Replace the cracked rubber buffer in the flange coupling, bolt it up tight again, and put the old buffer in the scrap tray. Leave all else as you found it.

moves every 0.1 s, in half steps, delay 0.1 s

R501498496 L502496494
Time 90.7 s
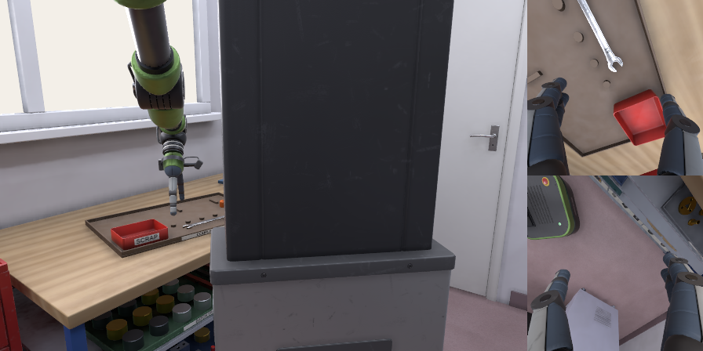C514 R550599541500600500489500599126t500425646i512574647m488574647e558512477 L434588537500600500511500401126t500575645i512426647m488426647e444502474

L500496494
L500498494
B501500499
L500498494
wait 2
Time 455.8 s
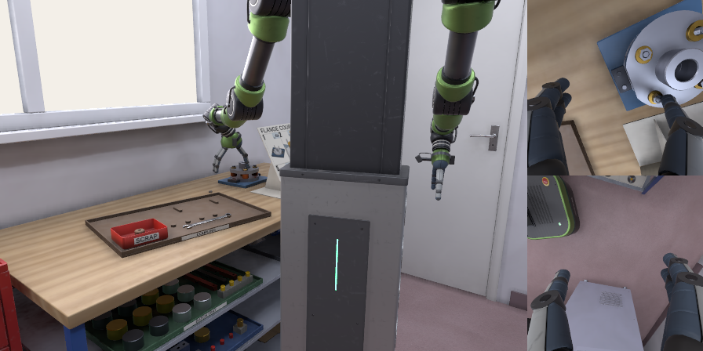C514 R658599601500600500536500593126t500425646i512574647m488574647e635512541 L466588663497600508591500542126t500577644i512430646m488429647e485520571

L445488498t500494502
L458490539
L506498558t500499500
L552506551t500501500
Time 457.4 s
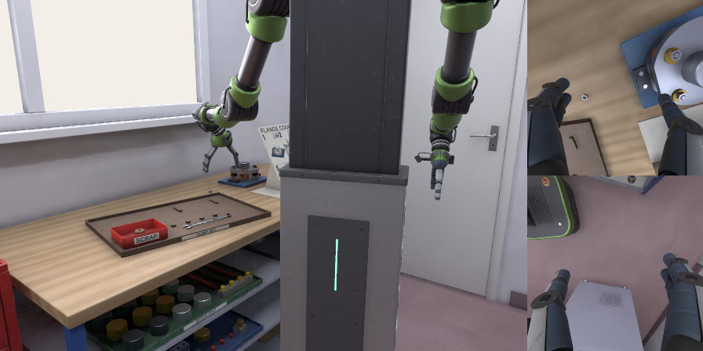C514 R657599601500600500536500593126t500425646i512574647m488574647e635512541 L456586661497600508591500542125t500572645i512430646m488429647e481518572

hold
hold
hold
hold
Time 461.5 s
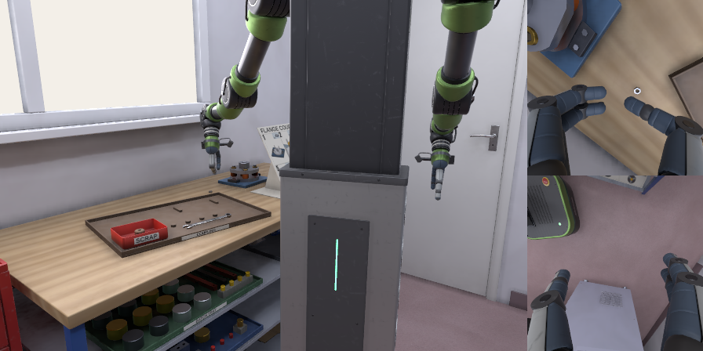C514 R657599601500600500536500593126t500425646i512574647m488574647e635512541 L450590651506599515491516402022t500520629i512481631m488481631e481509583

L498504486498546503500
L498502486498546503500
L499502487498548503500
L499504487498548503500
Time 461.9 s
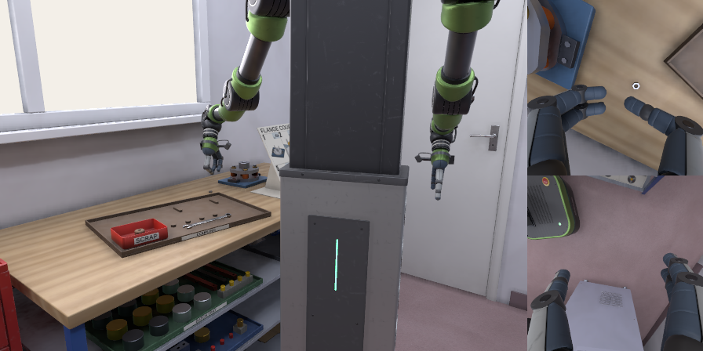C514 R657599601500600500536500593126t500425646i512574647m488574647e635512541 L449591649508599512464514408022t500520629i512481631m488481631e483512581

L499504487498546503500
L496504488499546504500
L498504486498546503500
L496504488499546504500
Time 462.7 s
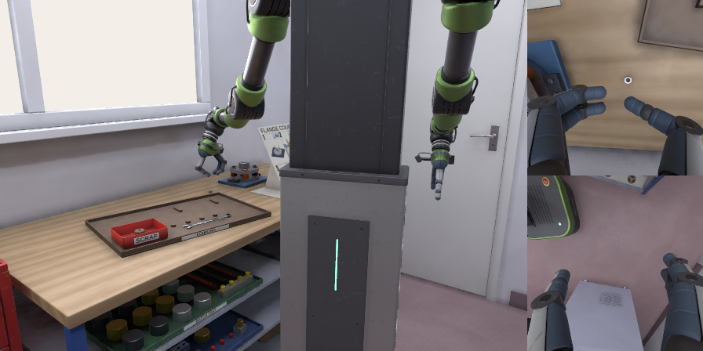C514 R657599601500600500536500593126t500425646i512574647m488574647e635512541 L448594646509600504418510443022t500520629i512481631m488481631e487519574

L498506489498548506500
L498508489499546504500
L498508489501546506500
L498508489501546506500
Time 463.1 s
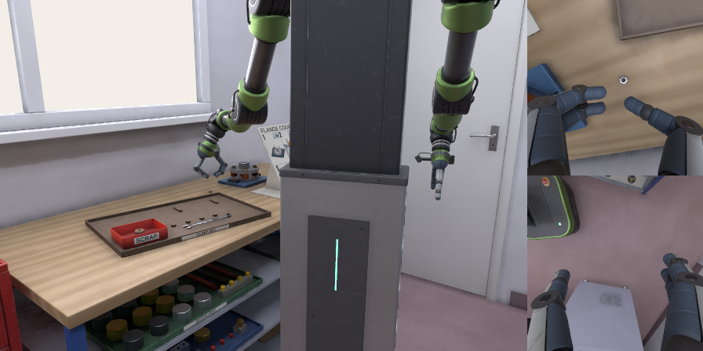C514 R657599601500600500536500593126t500425646i512574647m488574647e635512541 L448595645507600501407507465022t500520629i512481631m488481631e490523569

L497508491500546507500
L497508491500546507500
L497510491501546506500
L497508491503544507500
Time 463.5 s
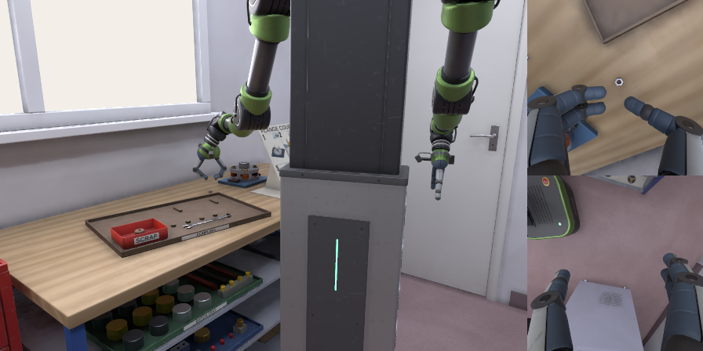C514 R657599601500600500536500593126t500425646i512574647m488574647e635512541 L447597643503600499400503495022t500520629i512481631m488481631e492526564

L497508491504542505500
L499506492502534504500
L497504493500524503500
L499502494500514503500
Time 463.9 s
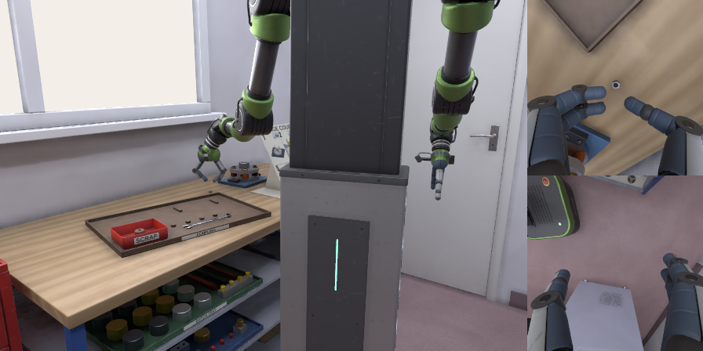C514 R657599601500600500536500593126t500425646i512574647m488574647e635512541 L446598642501600500401501514022t500520629i512481631m488481631e493529559

L500500497
hold
hold
hold
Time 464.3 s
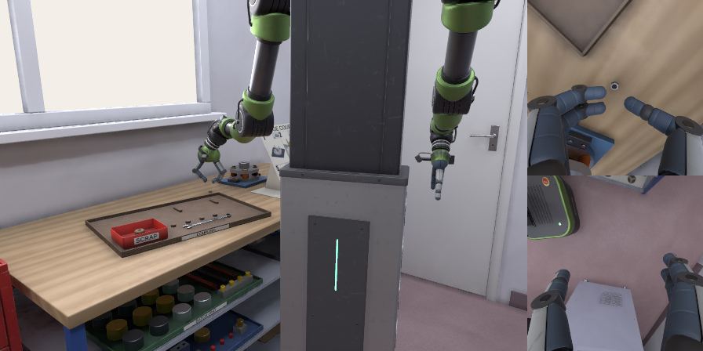C514 R657599601500600500536500593126t500425646i512574647m488574647e635512541 L446599642500600500402500519022t500520629i512481631m488481631e493529559

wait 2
L502506497500496500500
L502516497500492500500
L502530497500490500500
L500538497500488500500
L501540496500488500500
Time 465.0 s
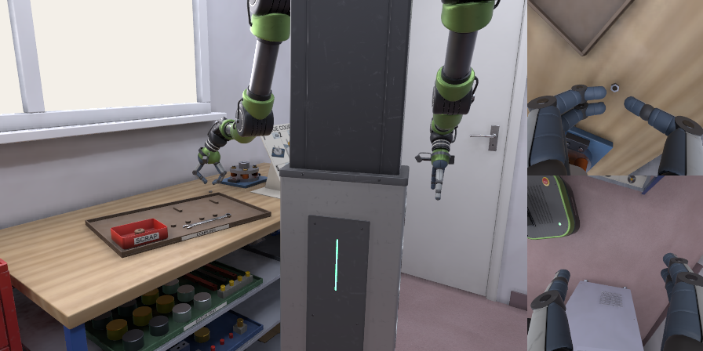C514 R657599601500600500536500593126t500425646i512574647m488574647e635512541 L446602642500600500401500515022t500520629i512481631m488481631e493528560

L501534496
L501524498
L501514498
hold
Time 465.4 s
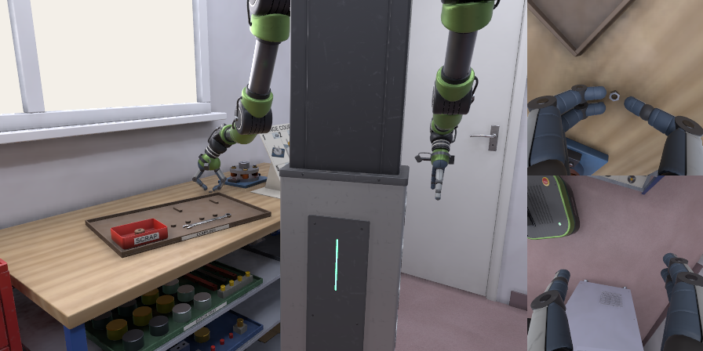C514 R657599601500600500536500593126t500425646i512574647m488574647e635512541 L446608642500600500401500510022t500520629i512481631m488481631e492527563

hold
hold
Lt500496500i500504500m500504500
Lt500495500i500505500m500505500
Lt500495500i500505500m500505500
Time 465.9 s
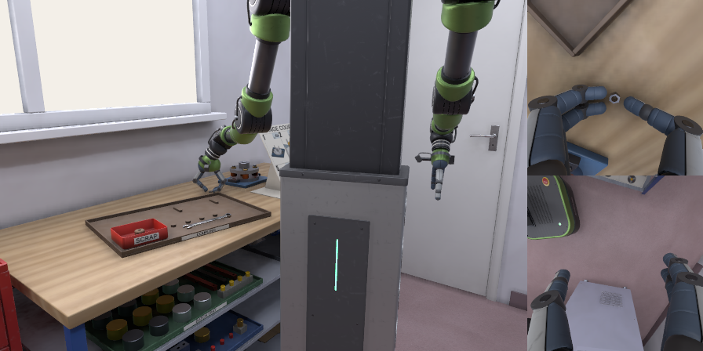C514 R657599601500600500536500593126t500425646i512574647m488574647e635512541 L446609642500600500401500510017t500517629i512483631m488484631e492527563

Lt500495500i500505500m500505500
Lt500495500i500505500m500505500
Lt500495500i500505500m500505500
Lt500495500i500505500m500505500
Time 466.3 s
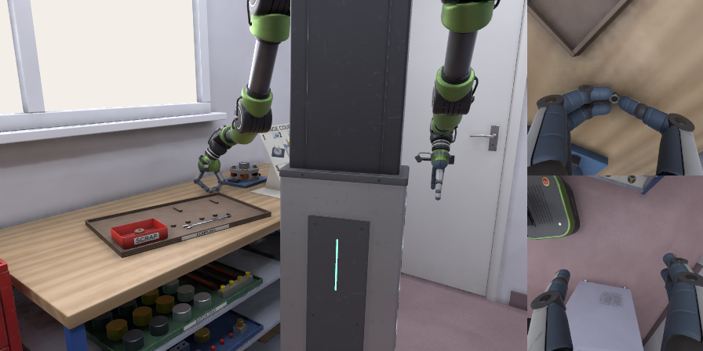C514 R657599601500600500536500593126t500425646i512574647m488574647e635512541 L446609642500600500401500510005t500511629i512489631m488489631e492527563

Lt500495500i500505500m500505500
Lt500495500i500505500m500505500
L502496497t500498498i500502498m500502498
L501492496t500498497i500503497m500502497
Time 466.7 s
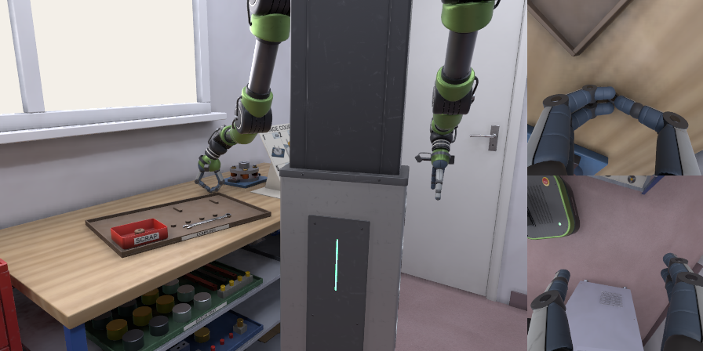C514 R657599601500600500536500593126t500425646i512574647m488574647e635512541 L446608642500600500401500510000t500508630i512492632m488492632e492527563

L501476496t500495497i500505497m500505497
L501454498
L502430504t500494497i500505498
L506414512501498498500t500493496i500506497m500506497
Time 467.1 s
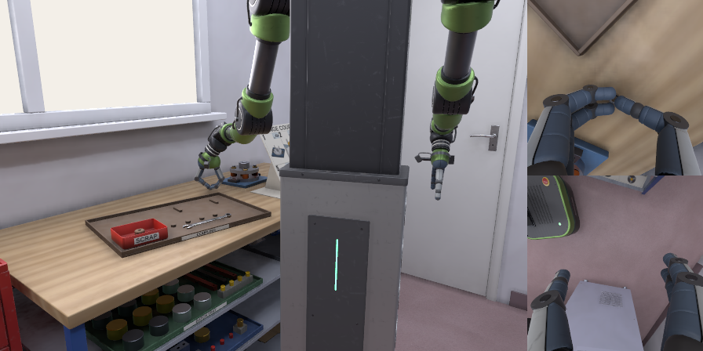C514 R657599601500600500536500593126t500425646i512574647m488574647e635512541 L446603642500600500401500510000t500508630i512492631m488493631e493528561

L513410531
L522418552500496500500
L531430575500494500500t500491495i500507496m500507496
L536442591500494500500
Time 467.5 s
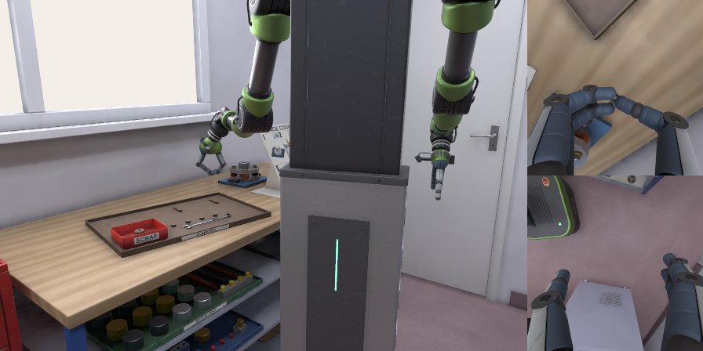C514 R657599601500600500536500593126t500425646i512574647m488574647e635512541 L449589650500600500400500508000t500508630i512493631m488493631e493525566

L537450594500494500500
L536456588500494500500
L528464568
L521472547500496500500
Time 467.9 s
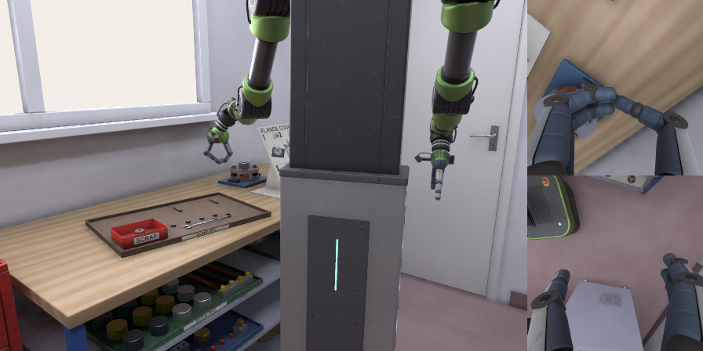C514 R657599601500600500536500593126t500425646i512574647m488574647e635512541 L455582666500600500400500505000t500508630i512493631m488493631e493515581

L513482524
hold
hold
hold
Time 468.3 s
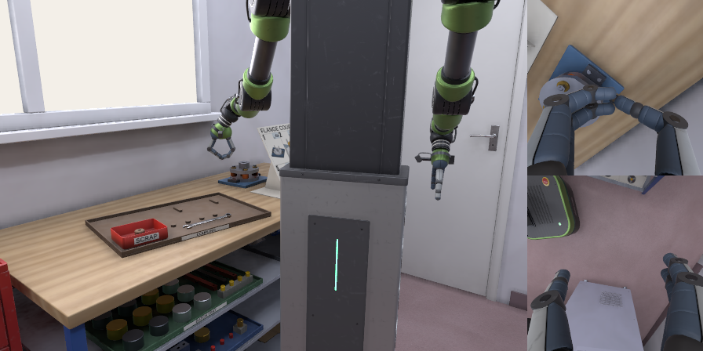C514 R657599601500600500536500593126t500425646i512574647m488574647e635512541 L456580669500600500400500504000t500508630i512493631m488493631e493511585

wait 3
B503499500
B510497500
B521493500
B532490500
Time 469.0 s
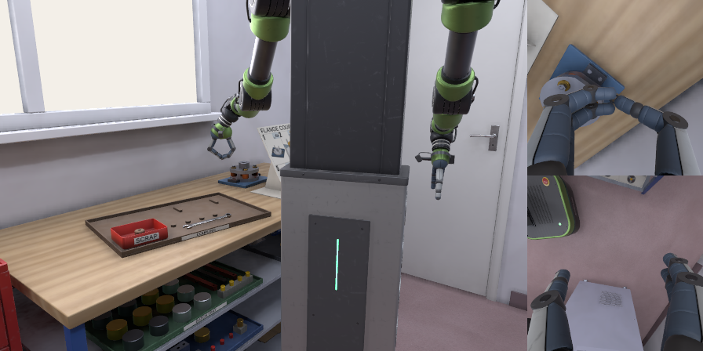C514 R658598602500600500536500593126t500425646i512574647m488574647e638512545 L457580670500600500400500504000t500508630i512493631m488493631e495511588

B540488500
B544487500
B545486500
B542487500
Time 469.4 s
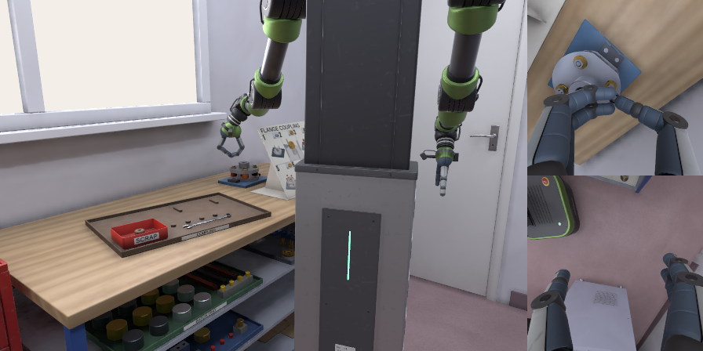C514 R670599617500600499536501593126t500425646i512574647m488574647e649511559 L469580685500600500400500504000t500508630i512493631m488493631e507511603

B535489500
B525492499
B514496499
L497496493
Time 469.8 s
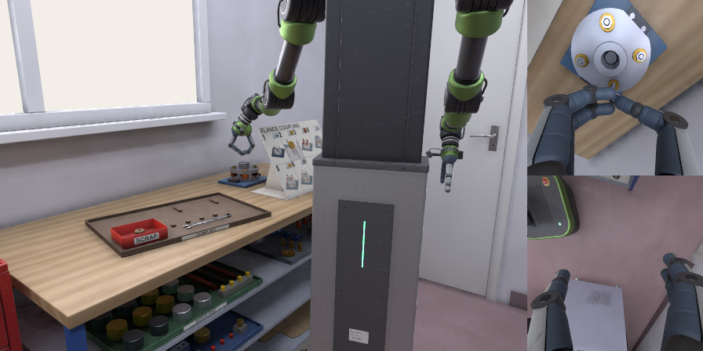C514 R679599628500600499536501593126t500425646i512574647m488574647e656513567 L478580696500600500400500504000t500508630i512493631m488493631e514512611

hold
hold
hold
hold
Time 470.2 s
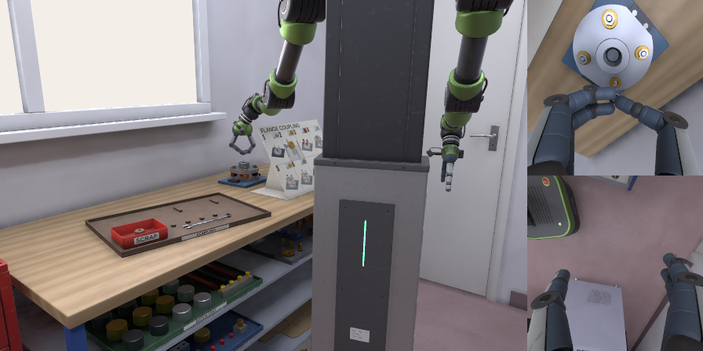C514 R678598627500600500536500593126t500425646i512574647m488574647e656512568 L477580696500600500400500504000t500508630i512493631m488493631e514511612

hold
hold
hold
hold
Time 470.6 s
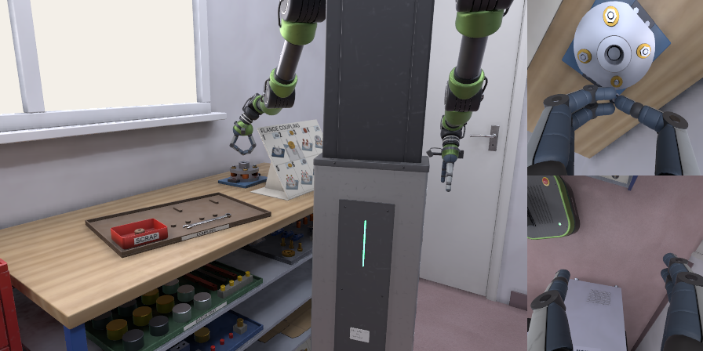C514 R679599628500600499536501593126t500425646i512574647m488574647e656512568 L478580697500600500400500504000t500508630i512493631m488493631e514511612

R499496494 L500504493
L500512493500498500500
L500524493
L499530494
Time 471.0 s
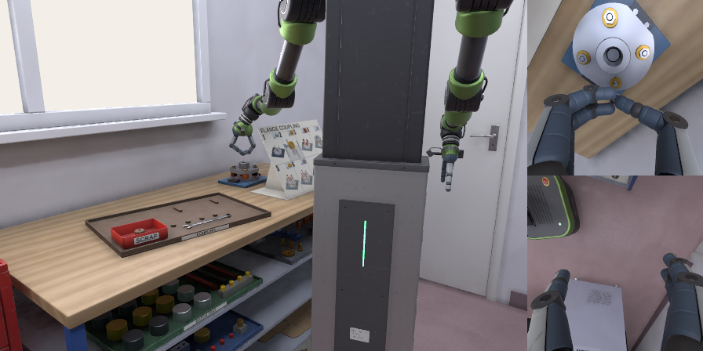C514 R679598627500600500536500593126t500425646i512574647m488574647e656512568 L477582696500600500400500503000t500508630i512493631m488493631e514511612

L499530494502498501500
L499522494
hold
L501502496
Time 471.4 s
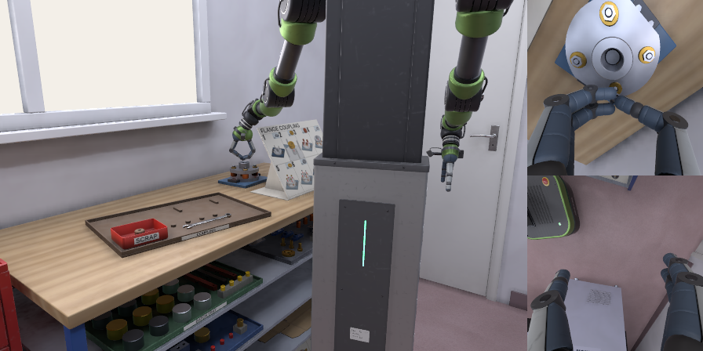C514 R679599628500600500536500593126t500425646i512574647m488574647e656512568 L477587696500600500400500502000t500508630i512493631m488493631e514510613

hold
hold
hold
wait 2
L499498494
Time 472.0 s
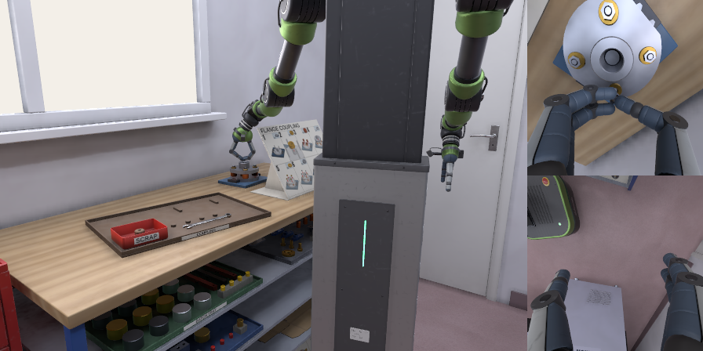C514 R679599628500600500536500593126t500425646i512574647m488574647e656512568 L477587696500600500400500502000t500508630i512493631m488493631e514510613

L499500494
L499504494
L500506497
L500508497
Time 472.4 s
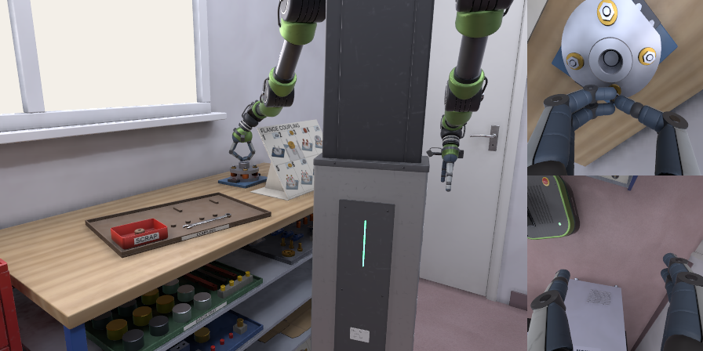C514 R679599628500600500536500593126t500425646i512574647m488574647e656512568 L477588695500600500400500502000t500508630i512493631m488493631e513510613

L501510496
L503508495
hold
L504500498
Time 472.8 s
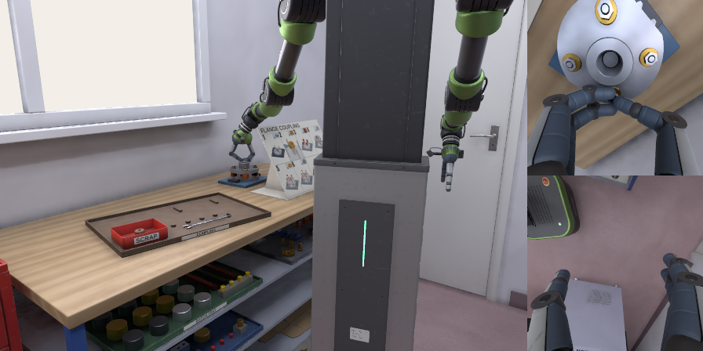C514 R679599628500600500536500593126t500425646i512574647m488574647e656512568 L476590695499600500400499502000t500506629i512495630m488497629e513509613

L507500497t500493495
Lt500499497i500499499m500498500
Lt500508500i500491501m500490501
Lt500514502i500486502m500486502
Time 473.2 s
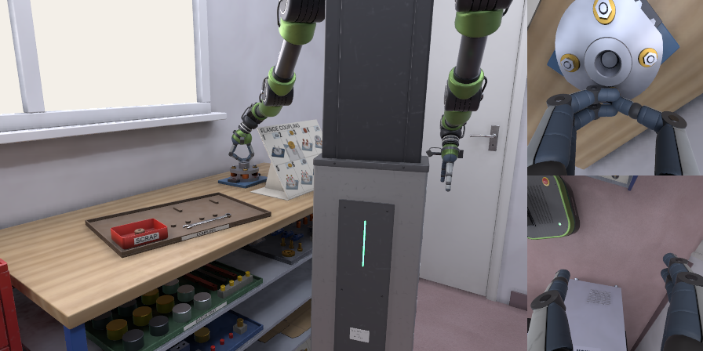C514 R679599628500600500536500593126t500425646i512574647m488574647e656512568 L477590695500600500400500502000t500507627i512495628m488495628e513509614

Lt500514502i500486502m500485502
Lt500509502i500489502
Li500495501m500495501
Lt500501500m500499500
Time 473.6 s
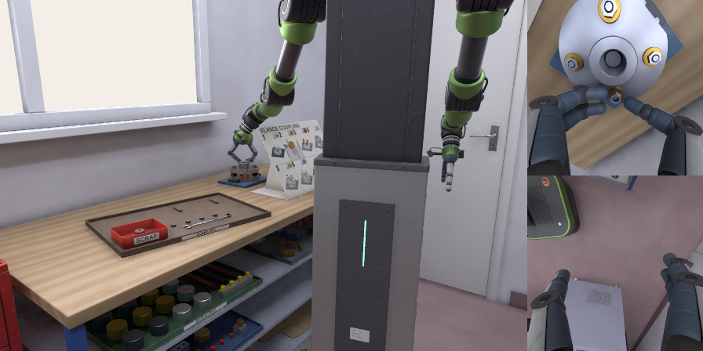C514 R679599628500600500536500593126t500425646i512574647m488574647e656512568 L477590696500600500400500502022t500520630i512481631m488481630e513509614

hold
L502494497
hold
L502494497
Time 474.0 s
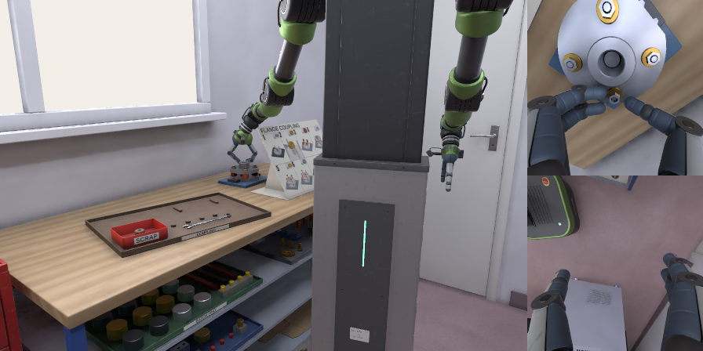C514 R679599628500600500536500593126t500425646i512574647m488574647e656512568 L477590696500600500400500502023t500520630i512481631m488481630e513509614

hold
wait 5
L502490497
L502484497
L503468495
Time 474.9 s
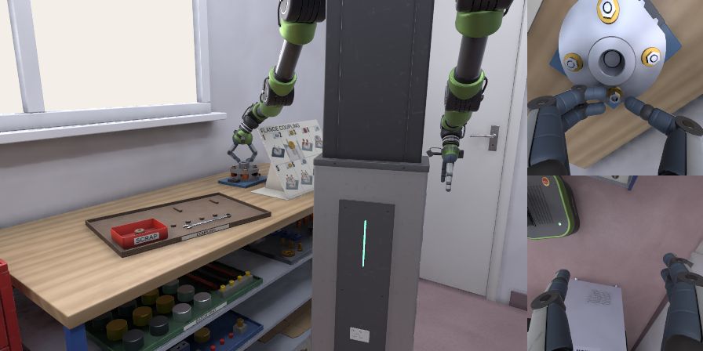C514 R679599628500600500536500593126t500425646i512574647m488574647e656512568 L477589696500600500400500502023t500520630i512481631m488481630e514509613

L506458495498500499500t500504500i500496500m500496500
L515454496500500497500t500512500i500488500m500487500
L525460496t500520510i500480510m500480511
L535474495501500496500t500524515i500475515m500475516
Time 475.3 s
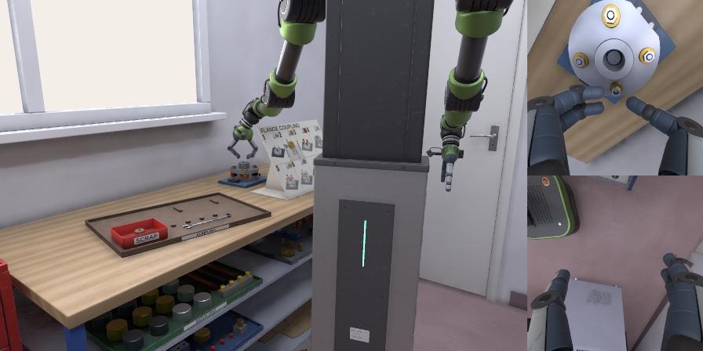C514 R679599628500600500536500593126t500425646i512574647m488574647e656512568 L479582695501600500400501502044t500531632i512470634m488470633e515512611

L542484495499500494500t500525513i500473513m500473513
L546490498500500493500t500525507i500478506m500478506
L548494497500500493500t500523502i500477501m500477501
L547494496500500493500t500516500i500484500m500484500
